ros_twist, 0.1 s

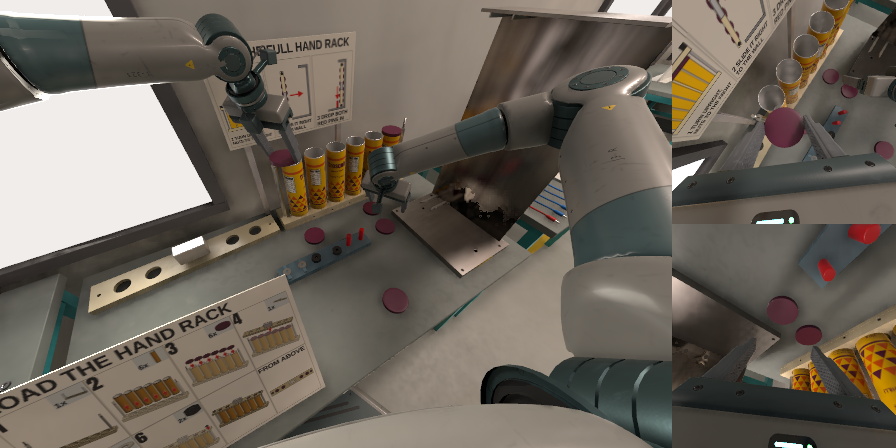R 657 -308 111, 40 -34 -85, 65 76 0, 102. L 693 9 314, 34 -21 -92, -52 -85 0, 72. Base. Camera 134 -19 624, 66 -14 -73, -21 -98 0

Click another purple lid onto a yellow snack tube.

right_twist: {linear: {x: -0.034, y: -0.002, z: -0.146}, angular: {x: 0.00, y: 0.00, z: 0.00}}
right_gripper: {position: 0.102}
left_twist: {linear: {x: 0.035, y: 0.021, z: -0.004}, angular: {x: 0.00, y: 0.00, z: 0.00}}
left_gripper: {position: 0.060}
cmd_vel: {linear: {x: 0.000, y: 0.000}, angular: {z: 0.00}}
